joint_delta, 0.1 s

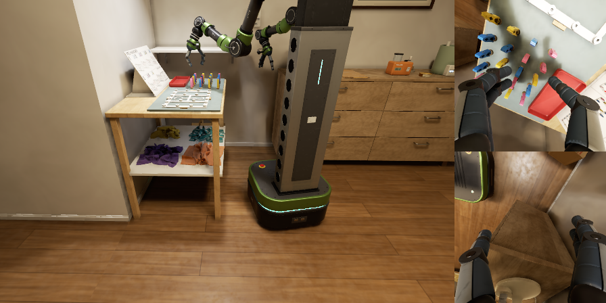R joints -23 55 21 -1 -116 4, 618 1 867, 2 -6 -100, 94 35 0, 126, tips 0 -75 146, 12 74 147, -12 74 147. L joints 37 17 99 -31 -98 -125, 447 551 932, 1 -10 -99, -20 98 -10, 59, tips 0 39 146, 12 -37 147, -12 -37 147. Torso joints 657. Base. Camera -1268 636 1188, 87 -15 -48, -17 -99 0

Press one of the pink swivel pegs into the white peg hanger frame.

L458576352491543576478t500488500i500512500m500512500 B500500500
